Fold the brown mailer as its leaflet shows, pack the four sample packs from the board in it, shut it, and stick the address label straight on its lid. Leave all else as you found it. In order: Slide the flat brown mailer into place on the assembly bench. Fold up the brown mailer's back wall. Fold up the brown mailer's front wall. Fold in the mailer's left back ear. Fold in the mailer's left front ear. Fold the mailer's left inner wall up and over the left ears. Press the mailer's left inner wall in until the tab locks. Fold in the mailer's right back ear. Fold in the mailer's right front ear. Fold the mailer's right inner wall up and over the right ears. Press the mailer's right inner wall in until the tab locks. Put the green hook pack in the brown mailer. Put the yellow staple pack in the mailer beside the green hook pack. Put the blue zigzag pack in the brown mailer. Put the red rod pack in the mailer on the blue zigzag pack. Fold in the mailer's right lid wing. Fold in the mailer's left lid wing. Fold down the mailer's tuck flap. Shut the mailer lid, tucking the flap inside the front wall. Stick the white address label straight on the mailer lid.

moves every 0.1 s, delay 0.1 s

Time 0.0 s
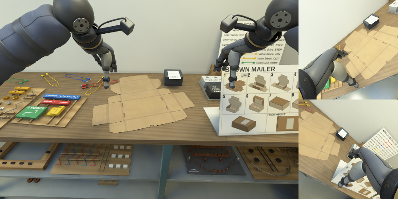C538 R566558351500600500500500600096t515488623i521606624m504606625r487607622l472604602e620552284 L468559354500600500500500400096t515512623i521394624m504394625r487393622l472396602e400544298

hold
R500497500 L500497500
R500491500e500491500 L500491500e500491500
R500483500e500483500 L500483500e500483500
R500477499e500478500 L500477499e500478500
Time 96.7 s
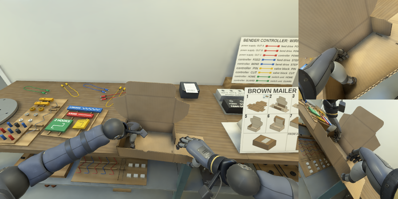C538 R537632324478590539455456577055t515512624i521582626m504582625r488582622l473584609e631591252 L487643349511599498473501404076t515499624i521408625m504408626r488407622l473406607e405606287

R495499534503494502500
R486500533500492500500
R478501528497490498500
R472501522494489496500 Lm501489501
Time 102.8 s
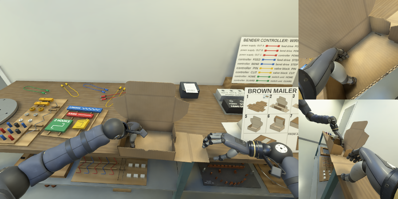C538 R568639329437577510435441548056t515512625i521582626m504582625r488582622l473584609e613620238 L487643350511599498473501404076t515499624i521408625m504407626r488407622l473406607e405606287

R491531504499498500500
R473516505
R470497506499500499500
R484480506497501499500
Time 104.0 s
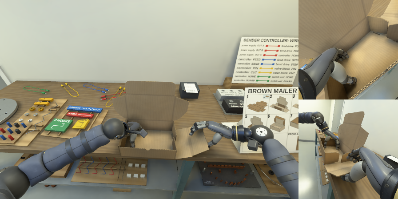C538 R556629340439579499440455566056t514511625i521582626m504582625r488582622l473584609e613618250 L487643349511599498473501404077t515499624i521408625m504406625r488407622l473406607e405606287

Rt501502499 Lm500501502
R495493503501499500500
R488480505503498500500e503495509
R482472506504498500500t501501500 Lm500502502
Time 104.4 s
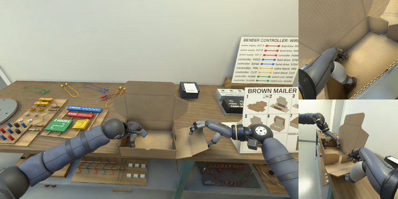C538 R552623341439579500439453563056t515512624i521582626m504582625r488582622l473584609e613617252 L487643350511599498473501404077t515499624i521408625m504406625r488407622l473406607e405606287

R479471507504499501500
R475475507503500502500t501502501
R471479507502502503500
R469484508500505504500 Lm500503502
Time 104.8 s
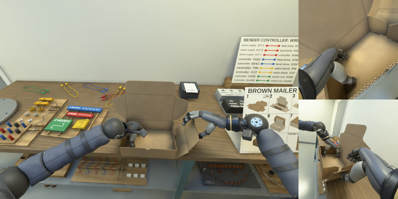C538 R541612343436577504442448562056t515511625i521582626m504582625r488582622l473584609e611616258 L487643350511599498473501404077t515499624i521408625m504406625r488407622l473406607e405606287

R469491509499509504500
R470496509498513504500t500503500
R471499509497515504500
R475504510496516504500l499499501
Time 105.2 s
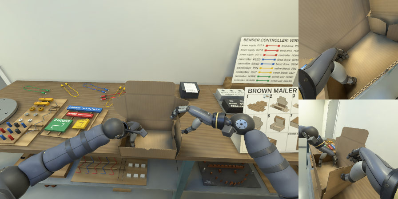C538 R529610346434574513456447573056t515511625i521582626m504582625r488583622l473585609e607619260 L487643350511599498473501404077t515499624i521408625m504406625r488407622l473406607e405606287

R482507511496517504500 Lm500504502
R486512511495517505500t502508500i500499500m500499500r499500500
R489513511495517505500t502510500i500497500m500498500r499499500 Lm500505502
R492514510494517505500t502510499i500496499r500499500
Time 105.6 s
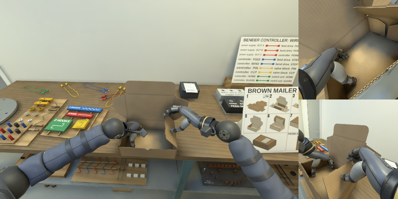C538 R522613351434570526481451585050t514515624i521580626m504581625r488584622l473584610e599626258 L487643350511599498473501404076t515499624i521408625m504407625r488407622l473406607e405606287

R494515509494517505500t501498500i500501500m500501500
R497517509494516506500r500499500
R498519509494516507500t500492500i500503500
R499517507496512505500t500494500 Lm500505501
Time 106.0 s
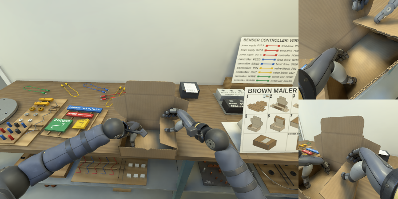C538 R521618354434566535504457590054t516513624i521582626m504582625r488583622l473584610e584635253 L487643350511599498473501404076t515499624i521408625m504407625r488407622l473406607e405606287

R500511504498506502500
Rt499497500
hold
hold
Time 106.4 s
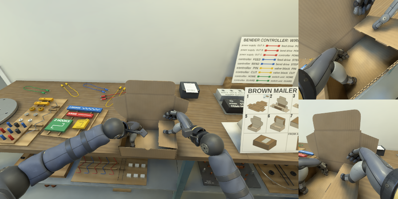C538 R521620355434565537510459591056t516511624i521582625m504582625r488582622l473584610e580637251 L487643350511599498473501404076t515499624i521408625m504407625r488407622l473406607e405606287

Lm499506502
Rt498499500r499501500 L501501498495499501500t500492500i500508500m500510501r500508500l500509502
L505482500495497501500t500495500i500502500m500502500r500506500l500504502
Rt497499501 L512467496496496500500t501483500i500508500m500505499r500505500l500503501e511487517
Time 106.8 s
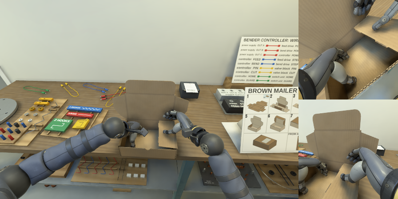C538 R521620355434566537510459591057t516511624i521582625m504582625r487582622l473584610e581637250 L488640349511599495475498403066t515494624i521413626m504413626r488413622l472412609e406605288

L519463485496497501500t502467495i499517499m500508498r500505500l500504500
Rt497500500 L522469474496499502500t500499500i500502500m500503500r500503500l500503500
L523474468496501502500t499507500i500500499r500503500l500503500
L523478467495502501500t499515502i500495500m500501501l500501500
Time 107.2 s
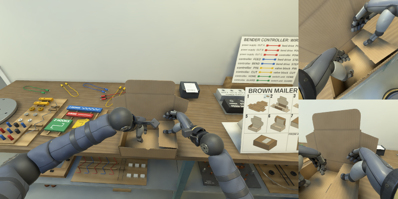C538 R521620355434566537510459591056t515511625i521582625m504582625r487583622l473584610e580637250 L498624336509599490477492403053t515485624i521419625m504415625r488417622l473415609e413601295

L525481469495502500500t500506500
L529488477494500499500
L533496487494497498500
R507498501496500501500 L528505495495496497500
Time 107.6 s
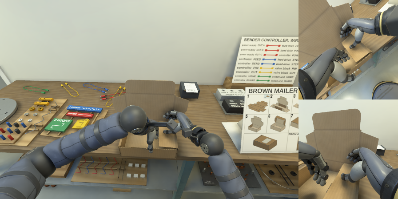C538 R521621355434566537510459591056t515511625i521582625m504582625r487583622l473584610e580637250 L509620328511598482478485404055t515488624i521418625m504418625r488417622l473416609e425601299

R520494501490499503500 L514513498497498498500e509505499
R530496498487498505500r501500500 L504514500499499499500
R536502491487498506500t501500500
R536510485488499507500 L500502499i501500500
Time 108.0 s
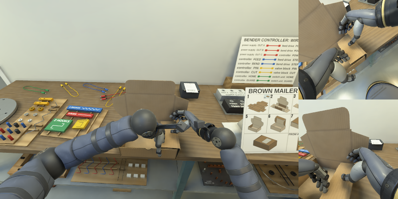C538 R533620352429566524510476597056t513511624i521582625m504582625r488583622l473584610e591633251 L513624327513597480480483404055t515489624i521419625m504418626r488417622l473416609e428603299

R531516481488499508500e519496478
R520522480488500509500e510500475
R507526480489501510500 L499501500
R495522484491501508500 L499506501500501499500
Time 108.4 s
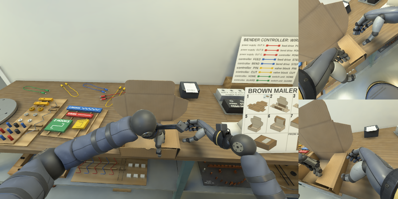C538 R542629343420559513512495599056t515511624i521582625m504582625r488583622l473584610e596632240 L513624327513597480480483404055t515489624i521418625m504418626r488417622l473416609e427603299

R485513491496501504500 L499515502501503496500
R484506497499500501500 L499522503501504494500i500499500
R491502500 L500526502501505494500
R496501501t502500500 L506526503502505493500i500497501
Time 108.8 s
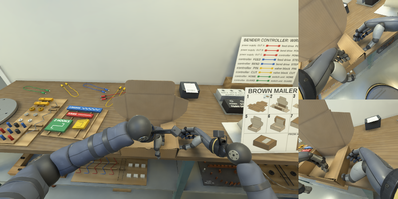C538 R537632341418556511513500599056t514511624i521582625m504582625r488583622l473584610e593634238 L513633328519596481473487405054t515489624i521420625m504418626r488417622l473416609e423608294

R498500500 L511524504502505493500i500497501
L513519502501505495500
L515511500501503497500i500497500
R498500500t502500500 L516502500i500497500
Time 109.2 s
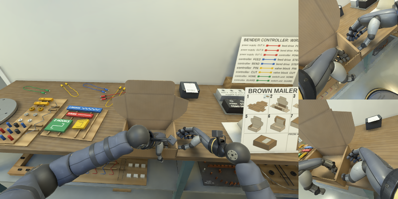C538 R537632341418556511513500599056t513512624i521582625m504582625r488583622l473584610e593634238 L519640329525595482466491406054t515489624i519421625m504418626r488417622l473416609e423613290

R496500500t503500500 L516498499
R494501500 L517496497i502494500
R492502500t505500501 L518495497i503493500
R491502500t506500501 L515494498i504493500
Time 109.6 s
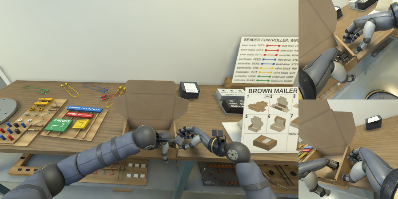C538 R536632341418557511513500599055t513512624i521582625m504582625r488583622l473584610e592634239 L524640329525595482467491406054t515488624i517420625m504418626r488417622l473416609e428613292

Rt506500501i501499500
Li506494501
Rt507500501
Li507493500
R491502504500500500500t508490500i501508500m500508500r500508500l500505500 L504497502500501498500i507493500
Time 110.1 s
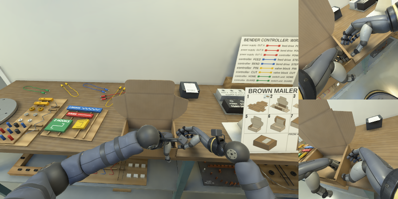C538 R536632341418557510512500599055t513512624i521582625m504582625r488583622l473584610e593634239 L525639329525595482468491406054t515488624i517420625m504418626r488417622l473416609e429613292

R485502512500498500500t508484500i501515500m500512500r500512500l500508498 L499497510500500498500i508492500e497495504
R481502519500497501500t509482500i501517500 L495496516501499498500
R479503520500496501500t510482499i501513499l500506498 L494496519501498498500i508491500
R478502519500496501500t511486498m500502500l499505499 L494497519500498499500i509490500
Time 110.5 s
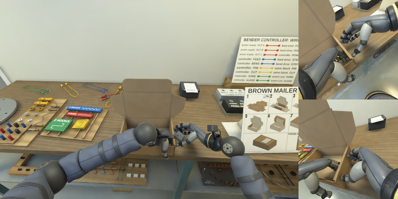C538 R532632348418557506507500600081t512500625i521598625m504594625r488594622l473593608e590633248 L521639335526595483473491404053t515488624i520422625m504418626r488417622l473416609e427611293

R479502519500496501500t508493499 L494497518500498499500i509489500
R484502515500497500500t505510501i500493501m500497500 L493498515501498498500
R494502509t504523502i500486502m500494500 L492501510i508488500
R501500504t504528501i500483502m500493500 L494501505i506488500
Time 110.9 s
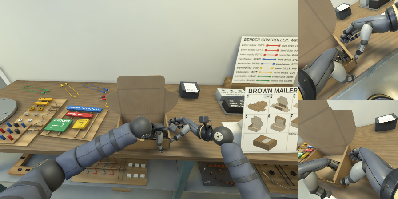C538 R528632355418557502502500600081t512500624i520598625m504593625r488594622l472594607e588632257 L516639342528595485477491403055t515488624i523419625m504418626r488417622l473416609e424610293

R505496501t503519500m500497500 L498500500i505493500
R504490500500501496500t503504500i501497500m500501500 Li501498500
R500484500500500489500t502477499i501510499m500507500 Li499501500
R497482502500500483500t502472498m500506500 Li498503500
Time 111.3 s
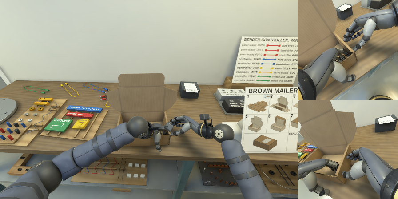C538 R529628356422563502502500600060t514514626i521587626m504590625r488594622l472594607e590630260 L515640342528595485476492403059t515488624i527411625m504418626r488417622l473416609e424610293

R495483503501500481500t502474496 Li498504500
R493486504502498482500 Li497505500
R490491507502495482500t500502500 Li496505500
R488494509502494482500t499508502 Li496504500
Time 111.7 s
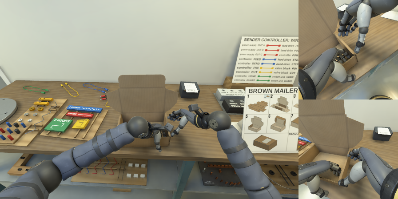C538 R527623358443582501499498600089t516491622i521594626m504594625r488594622l472594607e590624272 L516640342528595485476492403056t515488624i523416625m504418626r488417622l473416609e424610293

R487495509502494483500t499508502
R487496508503494483500
R487497508503495482500t500502500
R489497506502496486500
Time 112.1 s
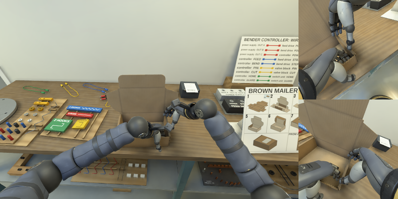C538 R523622361464593500490496599081t515498624i521594626m504594625r488594622l472594607e586617283 L516640342528595485476492403055t515488624i521418625m504418626r488417622l473416609e424610292

R495498503501498494500
hold
hold
hold
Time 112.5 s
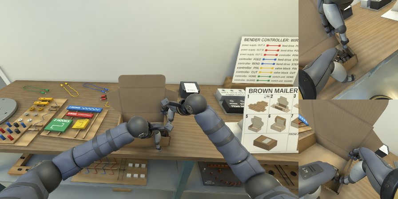C538 R521622362473596501487496599080t515499624i521594626m504594625r488594622l472594607e585616285 L515640342528595485476492403055t515488624i521418625m504418626r488417622l473416609e424610292

hold
R499500499 L499500500
R499499498
hold
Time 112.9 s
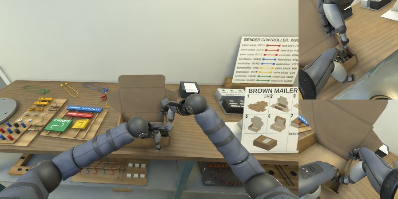C538 R521622362472596501487496599080t515499624i521594626m504594625r488594622l472594607e585616285 L515640342528595485476492403055t515488624i521418625m504418626r488417622l473416609e424610292

hold
R502502503500500499500 L501502504500501500500
R504504505500501498500 L502503507
R503507505 L502502505
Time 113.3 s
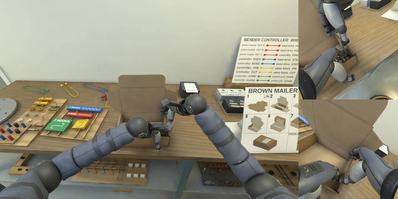C538 R522622363474597501488496599080t515499624i521594626m504594625r488594622l472594607e585616285 L516640344528595484475492404055t515488624i521418625m504418626r488417622l473416609e424610293

R501509503
R500510500 L502500500
R500512499 L503500500
R500517499m500501500 L505501501
